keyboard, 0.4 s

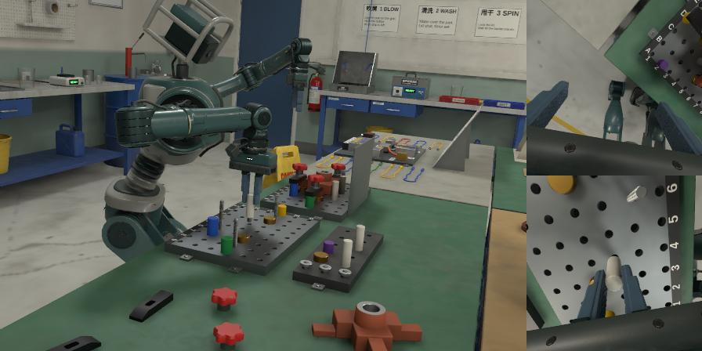R -7 376 1292, 0 100 0, -91 0 41, 19. L 133 204 1920, 0 100 0, 8 0 -100, 110. Base. Camera 467, 2 24 97, 100 -7 0

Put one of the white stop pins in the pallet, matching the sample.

R> a1 f5 w2 x19
